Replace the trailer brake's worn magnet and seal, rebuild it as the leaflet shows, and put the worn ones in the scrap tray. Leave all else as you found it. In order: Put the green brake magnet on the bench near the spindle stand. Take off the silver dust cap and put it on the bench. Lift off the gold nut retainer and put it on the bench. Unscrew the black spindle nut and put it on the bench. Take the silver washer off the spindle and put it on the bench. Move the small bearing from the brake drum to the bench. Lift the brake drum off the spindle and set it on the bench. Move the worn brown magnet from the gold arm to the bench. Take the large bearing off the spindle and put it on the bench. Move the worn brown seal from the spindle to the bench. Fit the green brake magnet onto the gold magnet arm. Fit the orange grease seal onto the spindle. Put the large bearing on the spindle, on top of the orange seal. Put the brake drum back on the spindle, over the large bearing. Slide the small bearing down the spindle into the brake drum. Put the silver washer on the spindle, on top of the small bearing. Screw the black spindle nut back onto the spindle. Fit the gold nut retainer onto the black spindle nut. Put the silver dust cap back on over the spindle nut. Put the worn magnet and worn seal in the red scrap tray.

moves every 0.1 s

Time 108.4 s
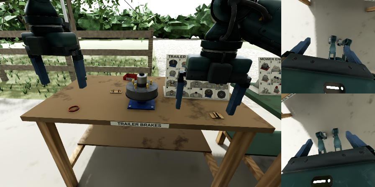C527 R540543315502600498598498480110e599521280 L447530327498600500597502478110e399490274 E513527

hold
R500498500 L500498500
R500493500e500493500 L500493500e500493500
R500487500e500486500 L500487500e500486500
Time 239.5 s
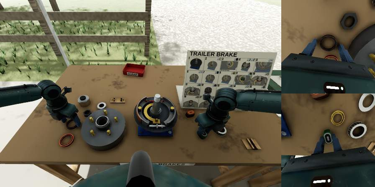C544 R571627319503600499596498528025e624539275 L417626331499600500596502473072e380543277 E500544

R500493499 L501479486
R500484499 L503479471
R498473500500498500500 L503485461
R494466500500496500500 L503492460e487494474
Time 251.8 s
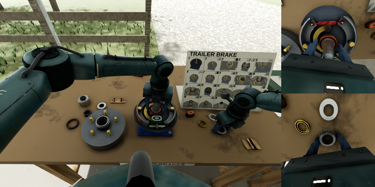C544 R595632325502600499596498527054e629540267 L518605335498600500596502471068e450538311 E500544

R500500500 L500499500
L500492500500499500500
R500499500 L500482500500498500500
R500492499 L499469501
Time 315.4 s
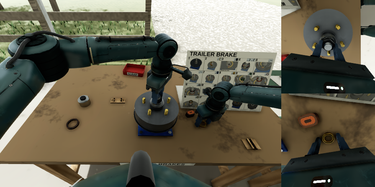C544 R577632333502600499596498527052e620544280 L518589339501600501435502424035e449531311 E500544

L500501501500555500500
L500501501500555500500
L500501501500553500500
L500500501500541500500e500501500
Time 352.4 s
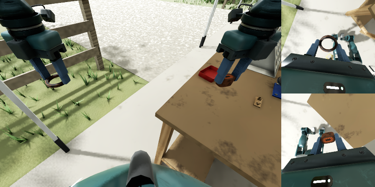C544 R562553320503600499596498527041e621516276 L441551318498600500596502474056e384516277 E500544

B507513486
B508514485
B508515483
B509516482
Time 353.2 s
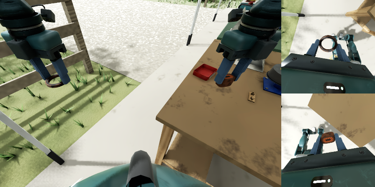C544 R562553320503600499596498527041e621516276 L441551318498600500596502474056e384516276 E500544

B512522476
B513523475
B514523474
B514524473
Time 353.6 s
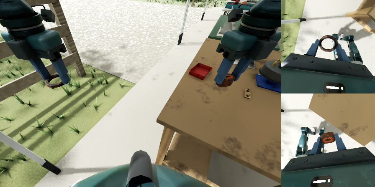C544 R562553320503600499596498527041e622516276 L441551318498600500596502474056e384516276 E500544

B514525472
B515527471
B516527470
B517528468
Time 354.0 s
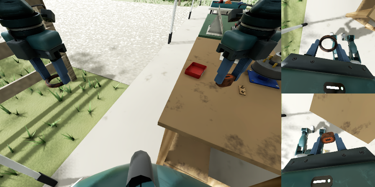C544 R562553320503600499596498527041e622516276 L441551318498600500596502474056e384516275 E500544

B517529467
B518530467
B518531466
B519531465
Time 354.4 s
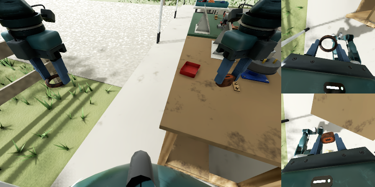C544 R562553320503600499596498527041e622516276 L441551318498600500596502474056e384516275 E500544

B519532464
B519533463
B520534462
B520534462
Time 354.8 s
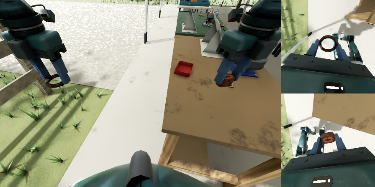C544 R562553320503600499596498527041e622516276 L441551318498600500596502474056e385516275 E500544

B521534461
B521535460
B522536460
B522537459
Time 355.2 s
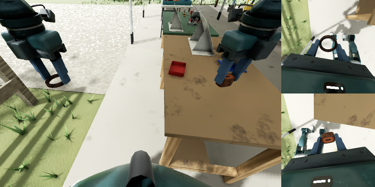C544 R562553320503600499596498527041e622516276 L441551318498600500596502473056e385516275 E500544

B522537458
B522537458
B523538458
B523539457
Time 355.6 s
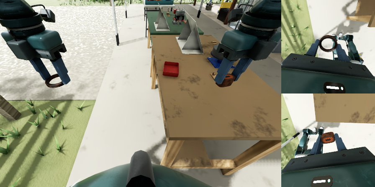C544 R562553320503600499596498527041e622516276 L441551318498600500596502474056e385516274 E500544

B523539456
B523539456
B524539456
B524540455
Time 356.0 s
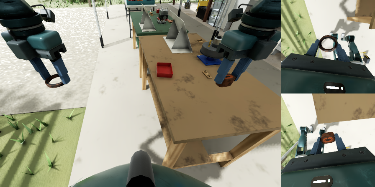C544 R562553320503600499596498527041e621516276 L441551318498600500596502474056e383516278 E500544

B524540455
B524540455
B525540455
B525540454
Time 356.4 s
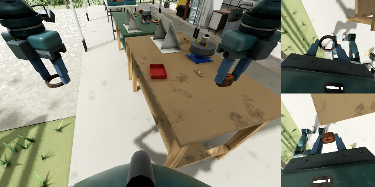C544 R562553320503600499596498527041e622516276 L441551318498600500596502474056e385516274 E500544

B525541454
B524541454
B524541454
B525540454
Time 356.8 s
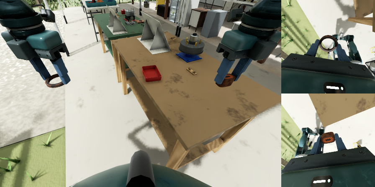C544 R562553320503600499596498527041e622516276 L441551318498600500596502474056e385516274 E500544

B525540454
B525541454
B524541454
B524541455
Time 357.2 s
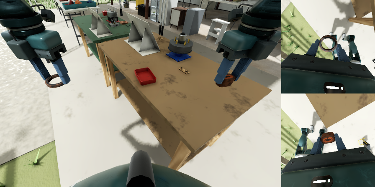C544 R562553320503600499596498527041e622516276 L441551318498600500596502473056e385516274 E500544

B524540455
B524540455
B524540455
B524540455
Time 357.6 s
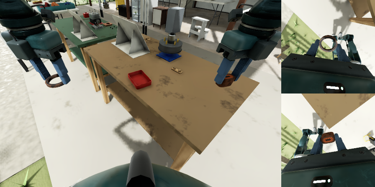C544 R562553320503600499596498527041e622516276 L441551318498600500596502473056e385516274 E500544

B524539456
B524538456
B523538457
B523538457
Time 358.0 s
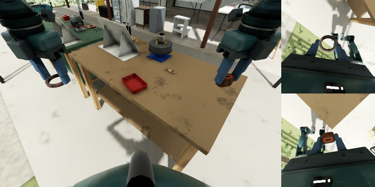C544 R562553320503600499596498527041e621516275 L441551318498600500596502473056e383516277 E500544

B523538458
B522538458
B522537459
B522536459
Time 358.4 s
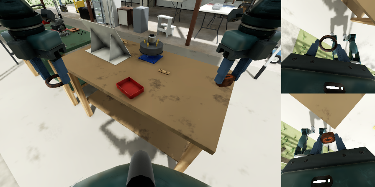C544 R562553320503600499596498527041e622516276 L441551318498600500596502473056e385516275 E500544

B521535460
B521535460
B520535461
B520534462
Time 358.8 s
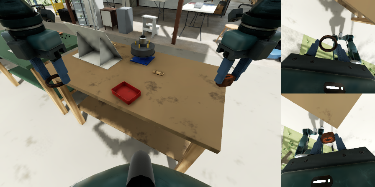C544 R562553320503600499596498527041e622516276 L441551318498600500596502473056e385516275 E500544

B520533463
B520532464
B519532464
B518531465
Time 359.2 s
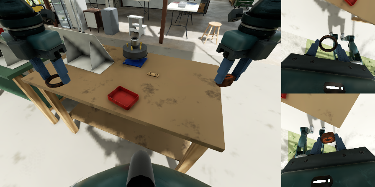C544 R562553320503600499596498527041e621516275 L441551318498600500596502473056e383516277 E500544

B517530466
B517529468
B517529468
B516528469
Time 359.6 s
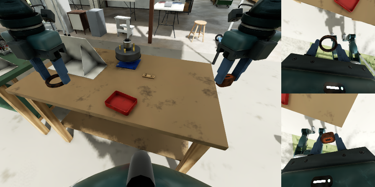C544 R562553320503600499596498527041e622516276 L441551318498600500596502474056e384516275 E500544

B516527470
B515526471
B514525472
B514524474
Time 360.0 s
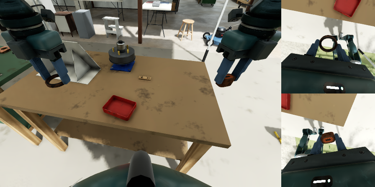C544 R562553320503600499596498527041e621516275 L441551318498600500596502474056e383516277 E500544

B514523475
B513522475
B512521476
B511520478
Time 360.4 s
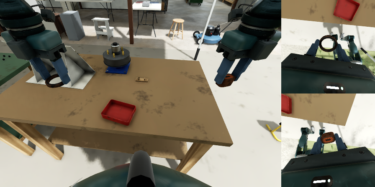C544 R562553320503600499596498527041e622516276 L441551318498600500596502474056e384516276 E500544

B511518479
B510517480
B509517482
B509516483
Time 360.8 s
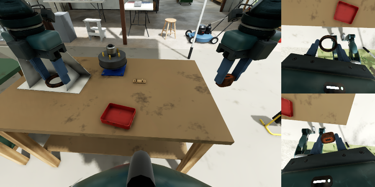C544 R562553320503600499596498527041e621516276 L441551318498600500596502474056e384516276 E500544

B508515484
B508513485
B507512487
B506511488
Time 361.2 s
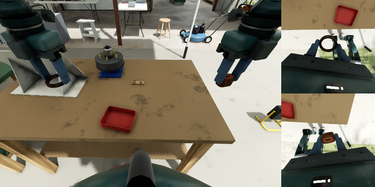C544 R562553320503600499596498527041e621516275 L441551318498600500596502474056e383516277 E500544

B505510489
B505508490
B504507492
B504506493
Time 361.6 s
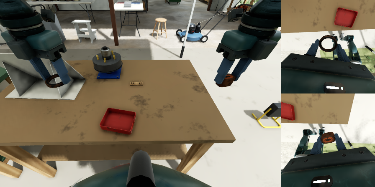C544 R562553320503600499596498527041e621516275 L441551318498600500596502474056e384516277 E500544

B503505494
B502504496
B501503497
hold
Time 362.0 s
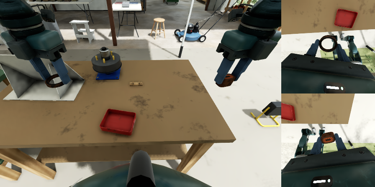C544 R562553320503600499596498527041e621516276 L441551318498600500596502474056e383516277 E500544

hold
hold
B498502501
B491509503
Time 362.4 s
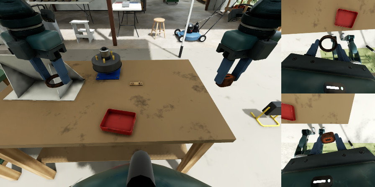C544 R561553320502600499596498528041e621516275 L441551318498600500596502474056e383516278 E500544

B481518505
B474524507
B471527508
B473525508
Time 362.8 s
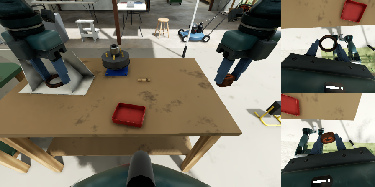C544 R562553320503600499596498527041e623516277 L441551318498600500596502474056e385516279 E500544

B479519506
B489510503
hold
hold
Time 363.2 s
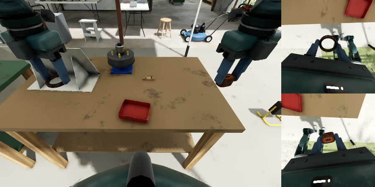C544 R562553320503600499596497527041e621516275 L441551318498600500596502473056e383516277 E500544

hold
hold
hold
hold
L501501501
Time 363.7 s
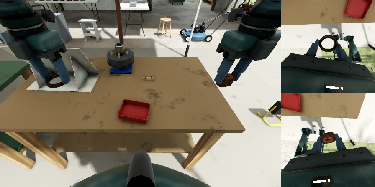C544 R562553320503600499596498527041e621516275 L441551318498600500596502474056e383516277 E500544

L505506502
L510513505
L518522511
L524529516
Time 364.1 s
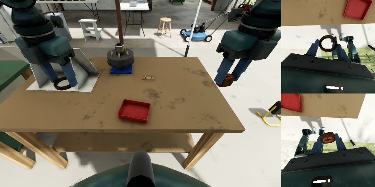C544 R562553320503600499596498527041e621516276 L445556321498600500596502474056e386517281 E500544

L529533518
L531535519
L531537520
L531538520e526510524
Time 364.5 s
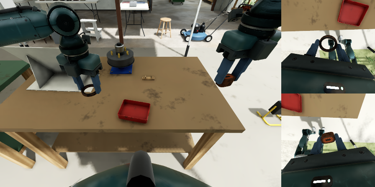C544 R562553320503600499596498527041e621516276 L458572329498600500596502474056e396522292 E500544

L530538520
L530539519
L530538519
L531537520
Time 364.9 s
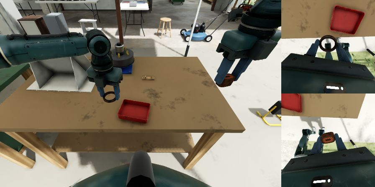C544 R562553320503600499596498527041e621516276 L471588337498600500596502473056e408528302 E500544

L531537520
L531537519e536517515
L529536518
L525533516
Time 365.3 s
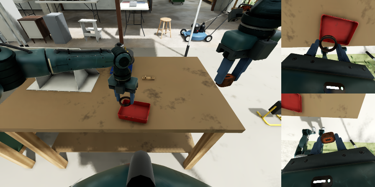C544 R562553320503600499596498527041e621516276 L485604345498600499596502473056e424537309 E500544

L518524511
L511514507
L506507505
L504504503
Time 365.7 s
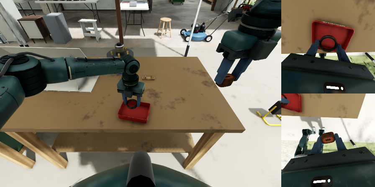C544 R562553320503600499596498527041e621516276 L491612349498600500596502473056e431542310 E500544

hold
hold
hold
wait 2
L500506500
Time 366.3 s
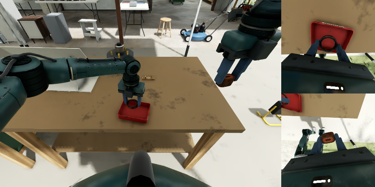C544 R562553320503600499596498527041e621516275 L491612349498600500596502473056e432542310 E500544

L500513499
L500521498
L500525498
L499525499
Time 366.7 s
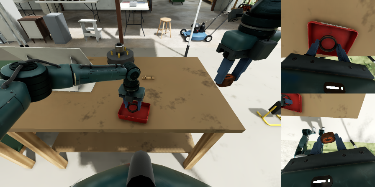C544 R562553320503600499596498527041e621516276 L491621349498600500596502474056e433547310 E500544

L499521500
L499515501e504505500
L500509500
L500503500
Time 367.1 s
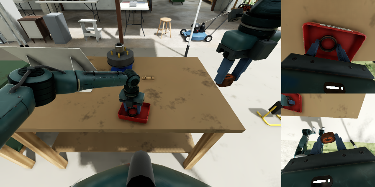C544 R562553320503600499596498527041e621516275 L491628349498600500596502473056e434550310 E500544

hold
hold
L500501500500501500514
R499500500 L500501500500502500511
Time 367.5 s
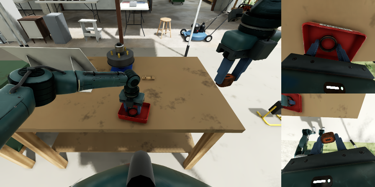C544 R562553320503600499596498527041e621516276 L491628349498600500596502473057e434550310 E500544

R494505502500497500500
R487512506500494500500 L500498500
R479522510500489500500 L500491500500499499500
R474530514500485500500 L500481499500498499500
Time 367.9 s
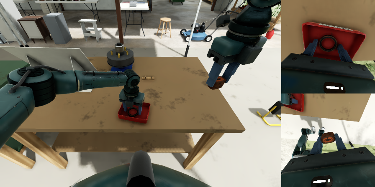C544 R556559322503600499593498536041e618517280 L491626349498600500596502472067e434549310 E500544

R470533515500483500500 L497468496
R467534515500482501500 L492459493
R465534516500481501500e475510526 L480461486
R464535518500481500500e472510526 L468467478e460476490
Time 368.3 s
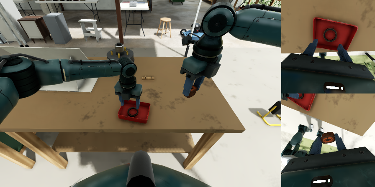C544 R542574329502600499580499560041e608522291 L486611345499600501596501473067e425541309 E500544

R464536519501482500500e470513525 L463470472
R463537520501482500500e467515524 L463471469
R464537520500481500500 L463471469
R464537519500481500500 L461471469
